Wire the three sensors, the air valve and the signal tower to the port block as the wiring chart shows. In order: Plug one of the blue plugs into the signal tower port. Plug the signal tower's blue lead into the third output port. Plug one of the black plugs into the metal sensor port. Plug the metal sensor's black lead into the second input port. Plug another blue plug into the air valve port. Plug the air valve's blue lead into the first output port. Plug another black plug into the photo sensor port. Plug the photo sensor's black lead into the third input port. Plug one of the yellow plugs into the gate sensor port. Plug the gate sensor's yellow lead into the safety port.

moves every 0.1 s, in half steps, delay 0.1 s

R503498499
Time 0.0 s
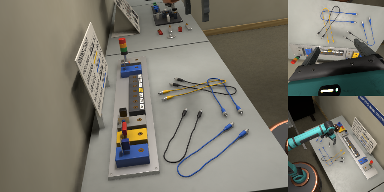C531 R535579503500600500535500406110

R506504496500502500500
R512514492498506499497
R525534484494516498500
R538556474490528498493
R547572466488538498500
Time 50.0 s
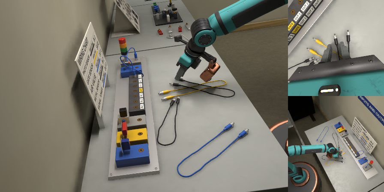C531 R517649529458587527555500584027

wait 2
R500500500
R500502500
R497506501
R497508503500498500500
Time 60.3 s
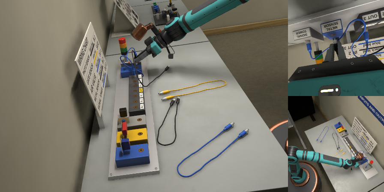C531 R471640568415552497503501400012

R502510501
R503510499
R503510499
R503508499
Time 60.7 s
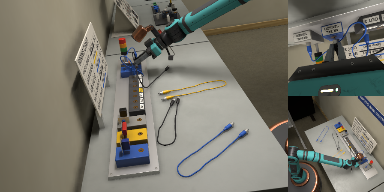C531 R471642568415552498503501400012

R503508497
R503508497
R503510497
R503512497499500497500
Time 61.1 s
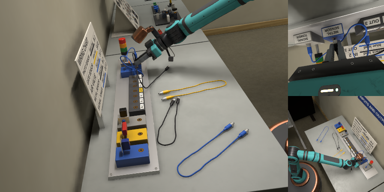C531 R471643568414551498503501400012

R503514497
R503516497
R503516499
hold
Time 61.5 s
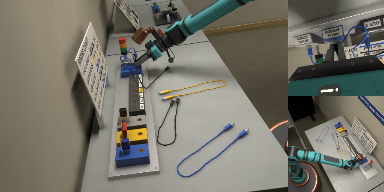C531 R471644568414551498503501400012

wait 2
R503504497
R503498497
R503494497
R503490497
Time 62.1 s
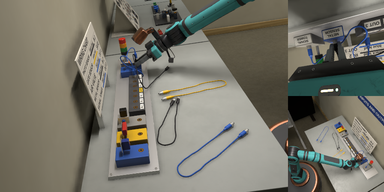C531 R471644568414551498503501400012

hold
hold
hold
hold
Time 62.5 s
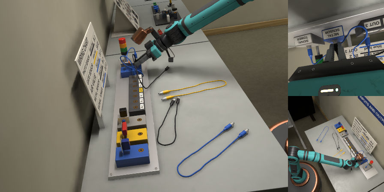C531 R471644568415553498503501400012

hold
R503496499500500500500
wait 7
R503498499500500500515
hold
hold
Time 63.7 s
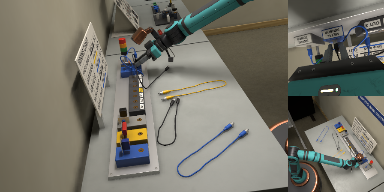C531 R471644568415553498503501400027

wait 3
R513486499499500502500
R528474500
R557456502
R577442505500498500500
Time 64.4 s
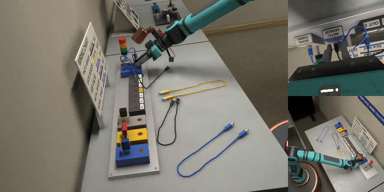C531 R472643568415553498503500400027

R586440504506486496500
R582446503511474489500
R568456500516464485500
R557466502518462481500
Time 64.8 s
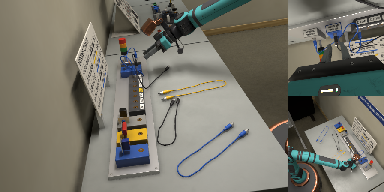C531 R484635569416554494508502400027

R549476501518460479500
R542482501519460477500
R539488500521460474500
R534490500521462474500
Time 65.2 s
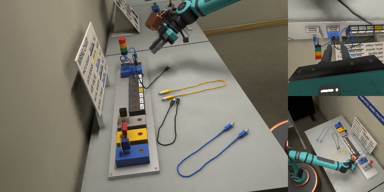C531 R493631569426564482532511406027

R532492501521464472500
R529494502520466469500
R526498504522466470500
R526502504523468468500
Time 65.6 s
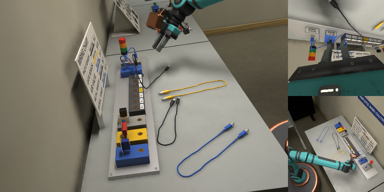C531 R497630569441577477552515416027

R526504505523470468500
R526504505525472467500
R524506505526474465500
R521508506528476466500
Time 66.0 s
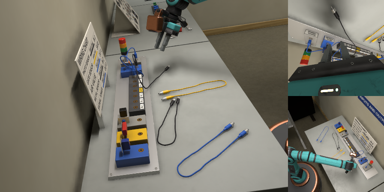C531 R501631570459589480567515427027

R521510508528478466500
R519510507530478466500
R518512509530480464500
R516514508532482465500
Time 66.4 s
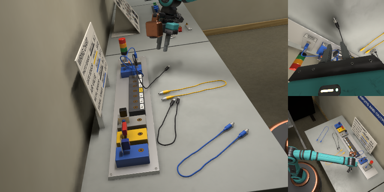C531 R503633571475596488577512437027

R514518507534484466500
R514520509534486466500
R514520509536488467500
R511522511538490467500
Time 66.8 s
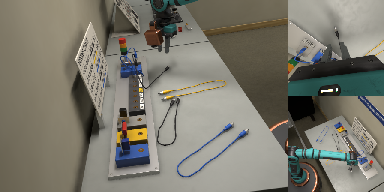C531 R506636572494600504584507446027

R511524511539492470500
R509528510539492470500
R509534510540492472500
R508540507540494474500
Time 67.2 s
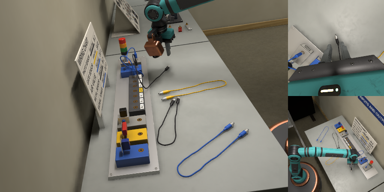C531 R507640574511596524588502452027

R507542505530496482500
R503538503
R501526503508500495500
hold
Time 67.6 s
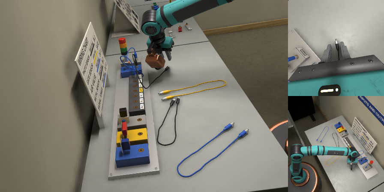C531 R508647575521589541589500454027

hold
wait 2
R503498499
R503500499
R503504499
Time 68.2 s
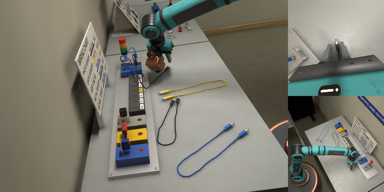C531 R508649576522588542589500454027

R503508499
R503512499
R503512499
R503514499
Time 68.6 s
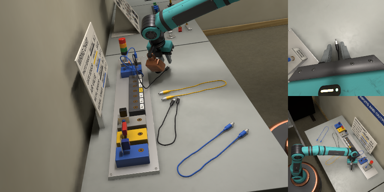C531 R508650576522588542589500454027

R503514499
R503514497
R503514497
R501514496
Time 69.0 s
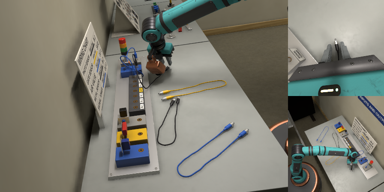C531 R508653576522588542589500454027

R501514498
R501512498500502500500
R501512498
R503512499
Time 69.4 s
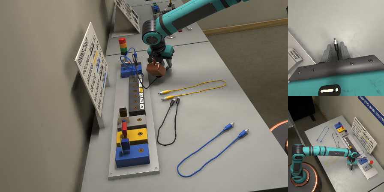C531 R508655575522588542589500454027

R503510499
R503510499
R503506499
hold
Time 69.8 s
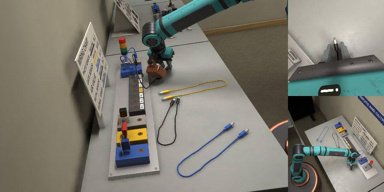C531 R508657575522588542588500453027

hold
hold
R503498499500500500473
hold
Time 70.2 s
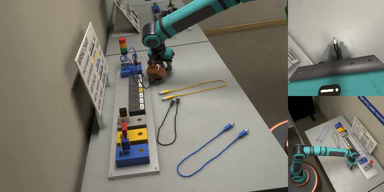C531 R508658575522588542588500453027

hold
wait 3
R503486499
R503472497
R504446491
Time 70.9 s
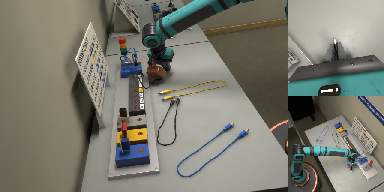C531 R508658575522588542588500453013

R503422480497500501500
R503412465488500508500
R502414454475498514500
R500422444466498522500
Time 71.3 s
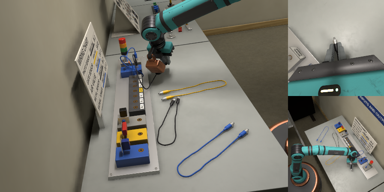C531 R508649573522589540588500453013

R496430441460498526500
R493438440460498528500
R490444436459500529500
R486448435461500530500
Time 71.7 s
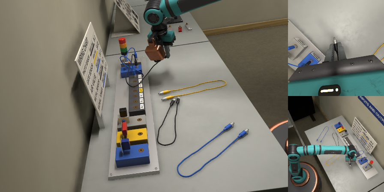C531 R507637563508598521589502454013

R484450434461502530500
R482452435460502532500
R481454437460504532500
R479456437462506533500
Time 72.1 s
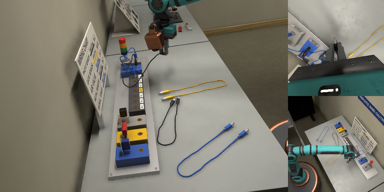C531 R505630554494600503588506453013

R477458436462508533500
R474458433462512533500
R474458433464514533500
R470460433464516533500
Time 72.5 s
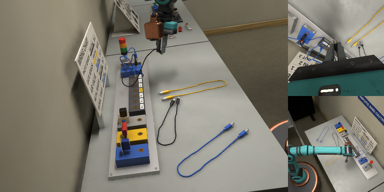C531 R500623543475595481584512447013

R469462435464516533500
R466464436465518532500
R464466435467520532500
R461466434467524530500
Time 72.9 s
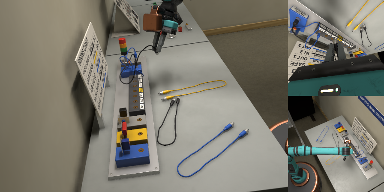C531 R495617533457584468576515437013

R461468434467526530500
R459470433468528529500
R459474433469530527500
R457476433469532525500
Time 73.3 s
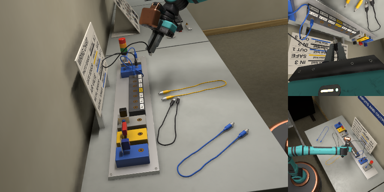C531 R488613523440570461565514425013

R453478431470534523500
R449484430471536521500
R446492428472536517500
R442500427475534514500
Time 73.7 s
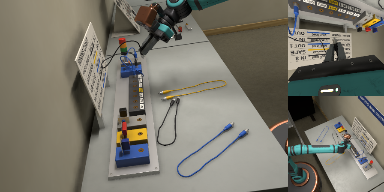C531 R482610514427558463551509414013

R441508424479530509500
R441520424485520505500
R445532426
R455552432
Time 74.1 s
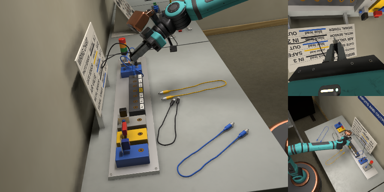C531 R472611503419549469536501407013

R467568441499502502500
R485584456
R503592469
R521594484
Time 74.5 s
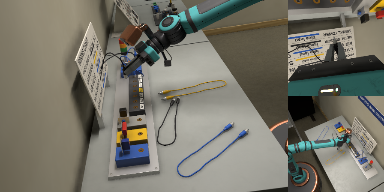C531 R466620493418548470534499406013

R533592493
R536574496
R531552497
R520528497
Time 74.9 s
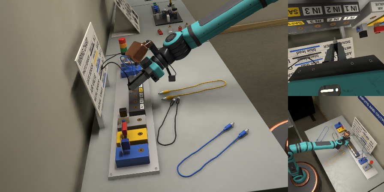C531 R469635491417548470534500406013

R511512498
hold
hold
hold
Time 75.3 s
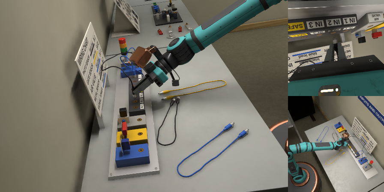C531 R471639491418548470534500406013

hold
R502500501
R502504501
R500508500
R500510500
R501510498
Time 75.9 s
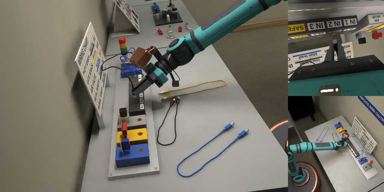C531 R471640491418548470534500406013

R503510499
R503508499
R503508499
R503508499
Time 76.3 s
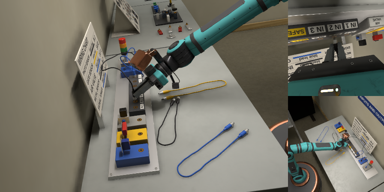C531 R471642491418548470534500406013

R503508499
R503510499
R502512501
R503514499
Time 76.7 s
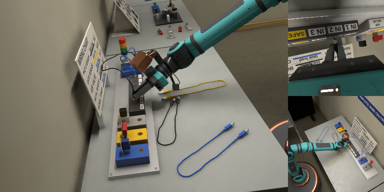C531 R471643491417548470534500406013

R503516499
R503518499
R503518499
hold
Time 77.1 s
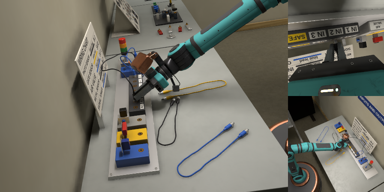C531 R471644491417547470534500406013

hold
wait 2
R502506501
R502500501
R502496501
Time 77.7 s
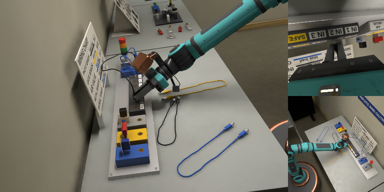C531 R471644491417547470534500406013

R502492501
R503490499
hold
hold
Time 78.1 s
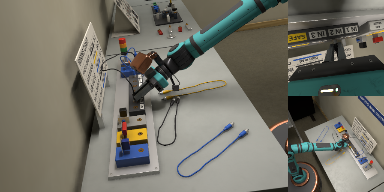C531 R471644491418548470534499406013

hold
hold
R503496499500500500500
hold
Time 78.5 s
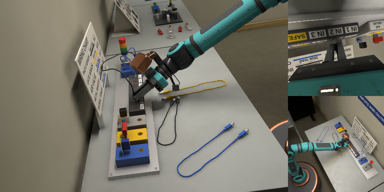C531 R471644491418549470534500406013

hold
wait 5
R503498499500500500515
hold
hold
